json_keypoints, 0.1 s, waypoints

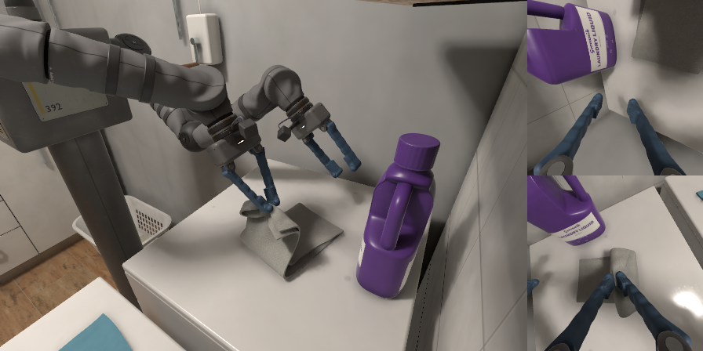R 703 57 977, 52 5 -85, -16 -98 -15, 4. L 788 264 989, 68 7 -73, -71 30 -64, 50. Camera 948 -305 1303, -50 70 -51, 83 56 -3
{"right": {"points": [641.1, 51.3, 1079.4, 705.3, 69.1, 978.8, 701.4, 45.4, 975.1]}, "left": {"points": [706.1, 256.1, 1075.9, 763.4, 275.0, 966.5, 812.9, 253.9, 1011.1]}}

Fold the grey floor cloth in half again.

{"right": {"points": [652.3, 108.7, 1042.6, 720.0, 135.0, 946.6, 717.9, 115.7, 941.9]}, "left": {"points": [705.8, 255.6, 1075.8, 762.4, 274.4, 965.9, 812.2, 253.5, 1010.2]}}
